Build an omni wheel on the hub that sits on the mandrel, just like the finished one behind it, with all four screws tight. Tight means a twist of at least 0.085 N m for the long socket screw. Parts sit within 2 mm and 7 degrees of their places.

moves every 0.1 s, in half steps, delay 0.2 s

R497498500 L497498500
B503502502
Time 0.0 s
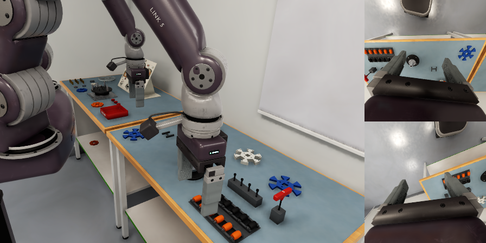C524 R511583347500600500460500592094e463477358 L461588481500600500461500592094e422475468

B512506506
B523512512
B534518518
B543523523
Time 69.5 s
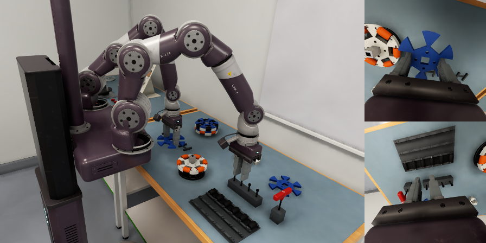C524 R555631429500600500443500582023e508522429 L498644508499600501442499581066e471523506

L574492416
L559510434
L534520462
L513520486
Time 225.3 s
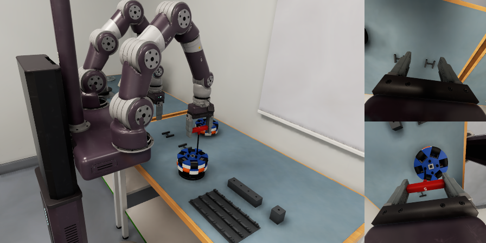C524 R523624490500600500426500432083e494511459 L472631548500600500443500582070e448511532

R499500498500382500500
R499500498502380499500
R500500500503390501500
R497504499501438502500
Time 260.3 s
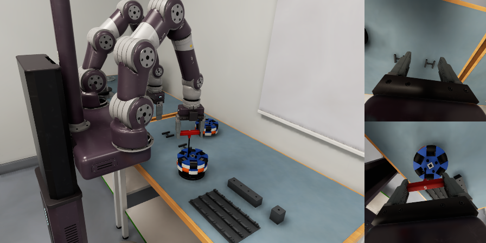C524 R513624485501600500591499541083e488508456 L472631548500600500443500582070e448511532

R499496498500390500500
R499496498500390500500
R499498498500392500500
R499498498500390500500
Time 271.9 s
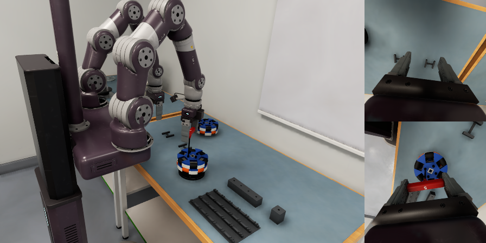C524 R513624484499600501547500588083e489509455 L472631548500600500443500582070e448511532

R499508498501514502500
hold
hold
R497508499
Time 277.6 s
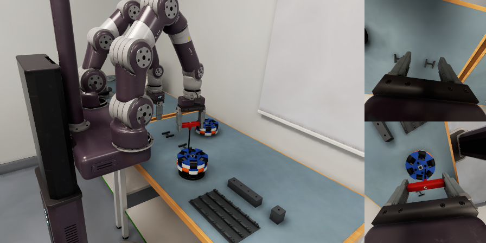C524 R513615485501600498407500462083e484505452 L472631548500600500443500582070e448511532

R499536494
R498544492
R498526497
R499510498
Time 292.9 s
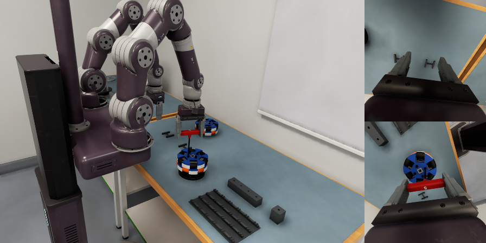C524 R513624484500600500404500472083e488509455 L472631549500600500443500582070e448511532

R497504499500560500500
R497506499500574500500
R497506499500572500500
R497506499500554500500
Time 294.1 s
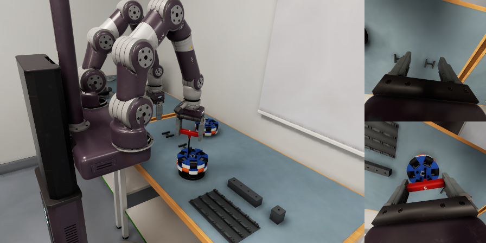C524 R513624484500600500408500540083e488509456 L472631548500600500443500582070e448511532

R497506499502544499500
R497506499502532499500
R497506499501522502500
R499506498501514502500
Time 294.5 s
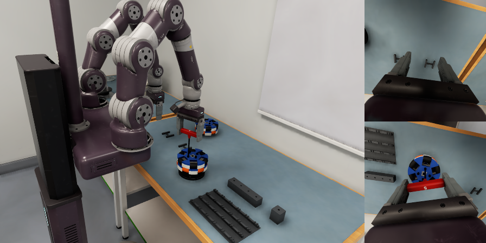C524 R513624484501600500422501562083e488509455 L472631548500600500443500582070e448511532

hold
R497506499
R497506499500502500500
hold
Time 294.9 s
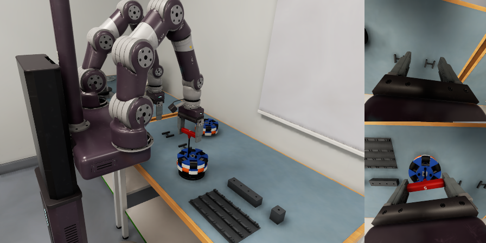C524 R513624484500600500427500569083e488509455 L472631548500600500443500582070e448511532

hold
R497506499501522502500
R497506499500544500500
R497506499500544500500
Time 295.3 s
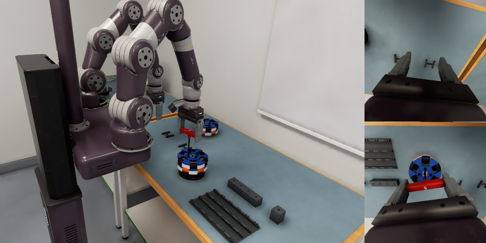C524 R513624484500600500429500570083e488509456 L472631548500600500443500582070e448511532

R497502499500532500500
R497502499501522502500
R497502499501514502500
hold
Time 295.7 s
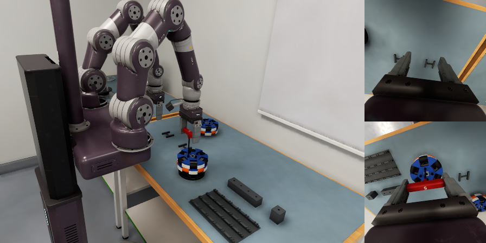C524 R513625484501600500452501588083e488509456 L472631548500600500443500582070e448511532

hold
R497500499500524500500
R497500499500544500500
R497500499500544500500
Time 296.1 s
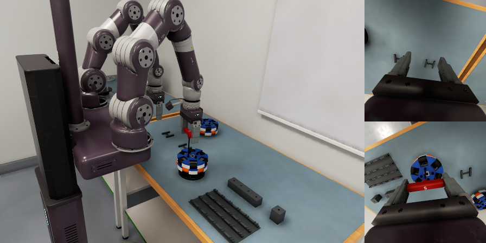C524 R513625484500600500457500590083e488509456 L472631548500600500443500582070e448511532

R497502499500532500500
R497502499500522500500
R499502498501514502500
R499502498501508502500
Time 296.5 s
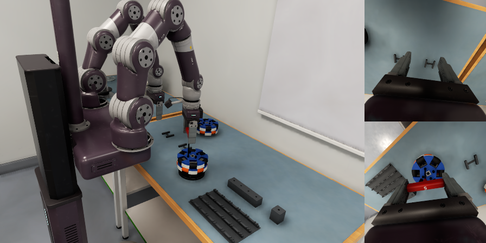C524 R513625485500600500484500599083e488509456 L472631548500600500443500582070e448511532

hold
hold
R497500499500524500500
R497500499500546500500
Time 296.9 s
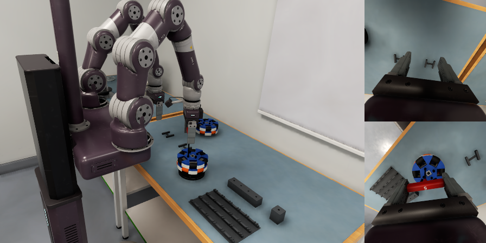C524 R513625484500600500488500599083e489509456 L472631548500600500443500582070e448511532

R497500499500544500500
R497502499500532500500
R497502499500524500500
R497502499500516500500
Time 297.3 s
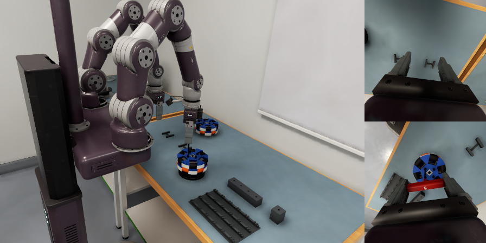C524 R513625484500600500514500599083e488509456 L472631548500600500443500582070e448511532

R499502498500510500500
hold
hold
R498502501500524500500
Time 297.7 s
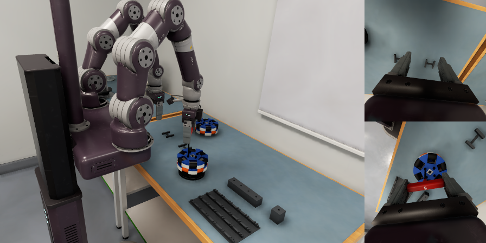C524 R513625484500600500523500597083e488509456 L472631548500600500443500582070e448511532

R498502501500546500500
R500502500500546500500
R499502498500534500500
R499502498500524500500
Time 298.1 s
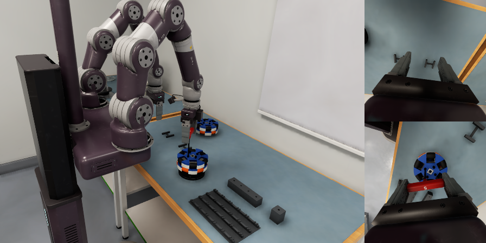C524 R513625485500600500541500591083e489509456 L472631548500600500443500582070e448511532

R498502501500518500500
hold
hold
R499502498500494500500
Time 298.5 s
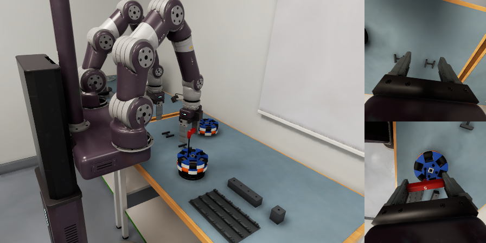C524 R513625485500600500554500584083e488509456 L472631548500600500443500582070e448511532

R499498498500486500500
R497486499500482500500
R498472501500476500500
R499468507500442500500
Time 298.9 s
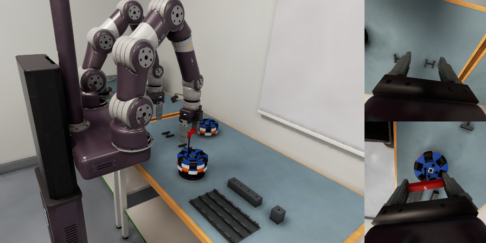C524 R513624485500600500547500588083e488509455 L472631549500600500443500582070e448511532

R499476514500404500500
R500480521500384500500
R502482520501382502500
R502488515501380502500
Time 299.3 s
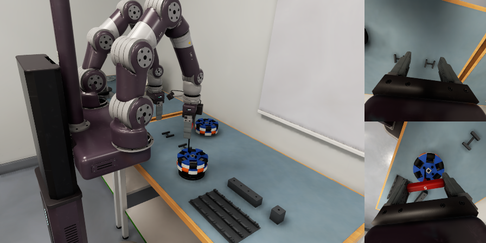C524 R513619487500600500498500600083e486507454 L472631548500600500443500582070e448511532

R500494512500382500500
R500498509502382499500
R500498509502382499500
R501498511500384500500
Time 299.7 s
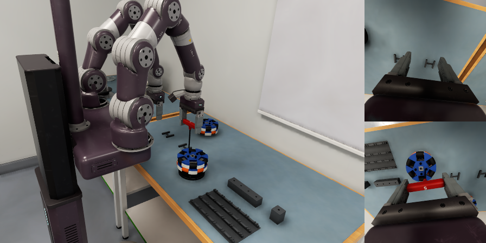C524 R513617490500600500421500562083e486507455 L472631549500600500443500582070e448511532

R501498511500382500500
R501498511500382500500
R501498511502382499500
R500498512502382499500
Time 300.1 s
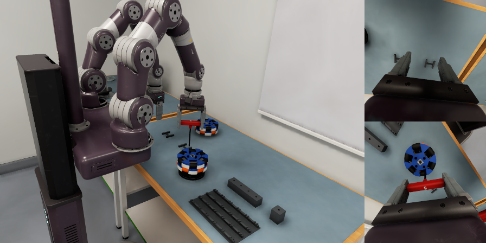C524 R514617493500600500402500479083e487508457 L472631549500600500443500582070e448511532

R500498512502390499500
R499500507500430500500
hold
R499498498500496500500
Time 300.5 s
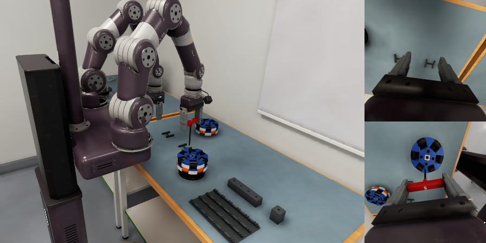C524 R514617496500600500448500414083e487508458 L472631548500600500443500582070e448511532

hold
hold
hold
hold
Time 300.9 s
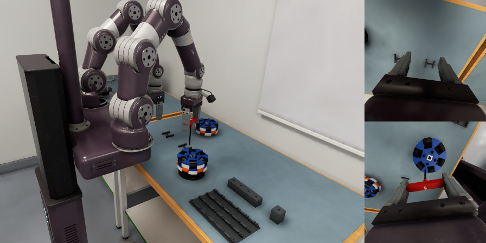C524 R514617496500600500452500412083e487508458 L472631549500600500443500582070e448511532

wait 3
R502514483500498500500
R505526472500496500500
R503522477
R501510490
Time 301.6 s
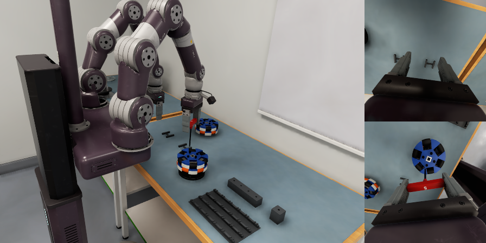C524 R515620493500600500454500411083e488509458 L472631549500600500443500582070e448511532

R499504498
R498502501
R497504499
R499504498
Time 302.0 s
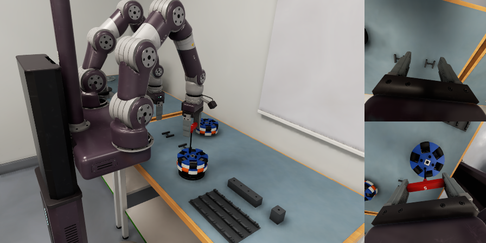C524 R515622492500600500454500411083e489510459 L472631548500600500443500582070e448511532

R499504498
R499504498500508500500
R499502498500550500500
R498500497500594500500
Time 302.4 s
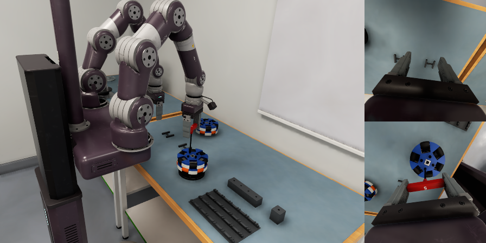C524 R515624492500600500452500412083e490510460 L472631548500600500443500582070e448511532

R498500497499616498500
R496500498499620498500
R497500499500618500500
R499500498500620500500
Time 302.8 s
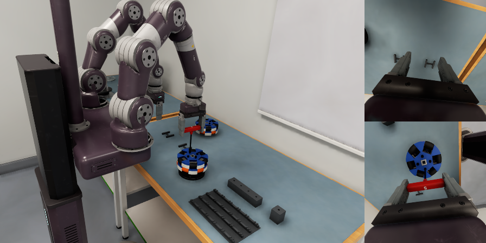C524 R515624492501600500404501472083e489510459 L472631549500600500443500582070e448511532

R499500498500620500500
R497498499500620500500
R497498499500620500500
R497500499500620500500
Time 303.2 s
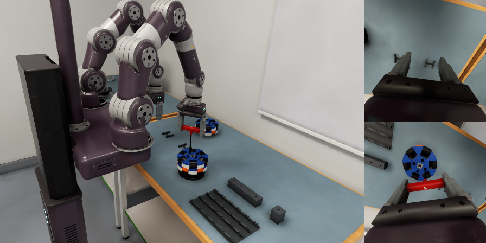C524 R515624492500600500418500557083e489511460 L472631549500600500443500582070e448511532

R500500500500620500500
R500500500500620500500
R500500500502620499500
R499500498501618497500
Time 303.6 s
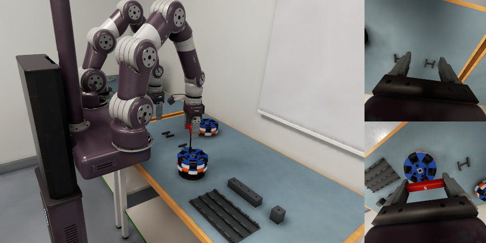C524 R515624492499600500493500600083e490511460 L472631548500600500443500582070e448511532

R500500500499618498500
R500500500500620500500
R499500498502620499500
R499500498501620497500
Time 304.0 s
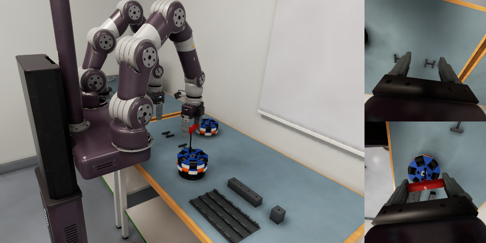C524 R515624493499600499573501568083e490511460 L472631549500600500443500582070e448511532

R499500498499620498500
R502502499500612500500
R501502497500572500500
R499502498
